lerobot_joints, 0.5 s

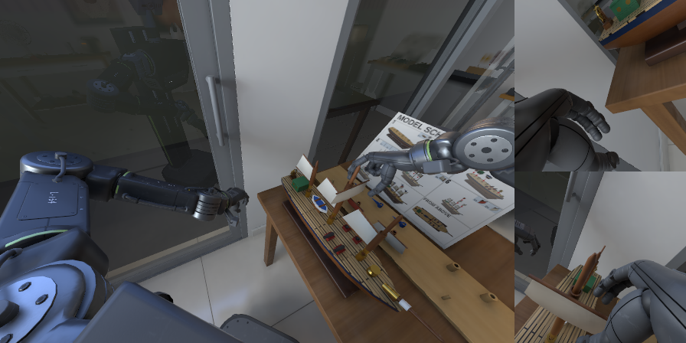R joints 98 55 -87 111 102 -57 17, 485 -110 1002, -17 20 -96, 73 68 1, 46, tips 12 10 105, 20 69 105, 5 68 105, -8 34 55, -18 33 49. L joints 82 67 -117 130 11 -51 88, 453 215 783, 17 -3 -98, -97 17 -17, 21, tips 13 -23 105, 19 -57 105, 5 -56 105, -8 -34 55, -18 -32 50. Torso joints 641. Base. Camera 130 29 1315, 67 26 -69, 35 -94 0
{"right_j1.pos": 98.1, "right_j2.pos": 55.1, "right_j3.pos": -87.4, "right_j4.pos": 111.0, "right_j5.pos": 102.1, "right_j6.pos": -57.0, "right_j7.pos": 17.3, "right_grip.pos": 57, "right_thumb_x.pos": 12.3, "right_thumb_y.pos": 9.7, "right_thumb_z.pos": 104.7, "right_index_x.pos": 19.7, "right_index_y.pos": 68.6, "right_index_z.pos": 105.5, "right_middle_x.pos": 4.9, "right_middle_y.pos": 68.3, "right_middle_z.pos": 105.0, "right_ring_x.pos": -8.4, "right_ring_y.pos": 33.5, "right_ring_z.pos": 55.4, "right_little_x.pos": -18.2, "right_little_y.pos": 33.4, "right_little_z.pos": 49.3, "left_j1.pos": 82.3, "left_j2.pos": 67.3, "left_j3.pos": -117.1, "left_j4.pos": 129.7, "left_j5.pos": 11.3, "left_j6.pos": -51.5, "left_j7.pos": 87.6, "left_grip.pos": 26, "left_thumb_x.pos": 12.7, "left_thumb_y.pos": -22.7, "left_thumb_z.pos": 104.5, "left_index_x.pos": 19.4, "left_index_y.pos": -56.5, "left_index_z.pos": 104.9, "left_middle_x.pos": 5.1, "left_middle_y.pos": -56.1, "left_middle_z.pos": 104.9, "left_ring_x.pos": -8.2, "left_ring_y.pos": -33.8, "left_ring_z.pos": 55.4, "left_little_x.pos": -17.5, "left_little_y.pos": -32.5, "left_little_z.pos": 49.8, "t1.pos": 640.7, "forward.pos": 0.0, "left.pos": 0.0, "turn_left.pos": 0.0}

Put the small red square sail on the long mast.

{"right_j1.pos": 103.8, "right_j2.pos": 56.1, "right_j3.pos": -85.9, "right_j4.pos": 110.5, "right_j5.pos": 98.9, "right_j6.pos": -61.4, "right_j7.pos": 29.8, "right_grip.pos": 57, "right_thumb_x.pos": 12.4, "right_thumb_y.pos": 9.0, "right_thumb_z.pos": 104.3, "right_index_x.pos": 19.5, "right_index_y.pos": 69.2, "right_index_z.pos": 105.2, "right_middle_x.pos": 4.9, "right_middle_y.pos": 68.3, "right_middle_z.pos": 104.9, "right_ring_x.pos": -8.4, "right_ring_y.pos": 33.5, "right_ring_z.pos": 55.5, "right_little_x.pos": -17.7, "right_little_y.pos": 33.5, "right_little_z.pos": 48.5, "left_j1.pos": 82.3, "left_j2.pos": 67.3, "left_j3.pos": -117.1, "left_j4.pos": 129.7, "left_j5.pos": 11.3, "left_j6.pos": -51.5, "left_j7.pos": 87.6, "left_grip.pos": 26, "left_thumb_x.pos": 12.1, "left_thumb_y.pos": -22.8, "left_thumb_z.pos": 104.3, "left_index_x.pos": 19.4, "left_index_y.pos": -56.6, "left_index_z.pos": 104.9, "left_middle_x.pos": 4.7, "left_middle_y.pos": -55.9, "left_middle_z.pos": 104.9, "left_ring_x.pos": -8.2, "left_ring_y.pos": -33.9, "left_ring_z.pos": 55.5, "left_little_x.pos": -17.3, "left_little_y.pos": -32.4, "left_little_z.pos": 49.8, "t1.pos": 640.7, "forward.pos": 0.0, "left.pos": 0.1, "turn_left.pos": 0.0}
